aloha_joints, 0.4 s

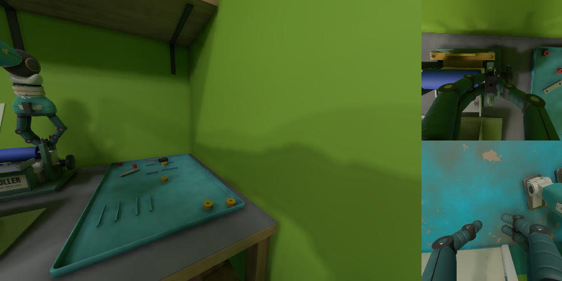R joints -1 34 -76 53 -31 -18 37, -83 -336 347, 0 0 -100, 34 94 0, 33, tips 0 -26 146, 12 24 147, -12 24 147. L joints 101 143 -113 79 -75 66 -65, 96 797 955, 5 19 -98, 95 -31 -1, 15, tips 0 15 144, 12 -18 146, -12 -16 146. Torso joints 449. Base. Head 46 11. Camera 170 67 1046, 68 70 -19, 72 -70 0
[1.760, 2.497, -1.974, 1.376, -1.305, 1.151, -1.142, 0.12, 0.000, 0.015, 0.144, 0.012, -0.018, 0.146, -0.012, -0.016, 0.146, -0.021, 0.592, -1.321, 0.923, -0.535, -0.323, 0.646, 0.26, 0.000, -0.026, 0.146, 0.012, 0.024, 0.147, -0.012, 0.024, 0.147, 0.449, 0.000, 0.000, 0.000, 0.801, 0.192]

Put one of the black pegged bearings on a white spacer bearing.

[1.723, 2.485, -1.993, 1.376, -1.264, 1.108, -1.152, 0.00, 0.000, -0.010, 0.131, 0.012, 0.006, 0.135, -0.012, 0.008, 0.134, -0.021, 0.594, -1.321, 0.926, -0.535, -0.324, 0.645, 0.26, 0.000, -0.026, 0.146, 0.012, 0.024, 0.147, -0.012, 0.024, 0.147, 0.449, 0.000, 0.000, 0.000, 0.801, 0.191]
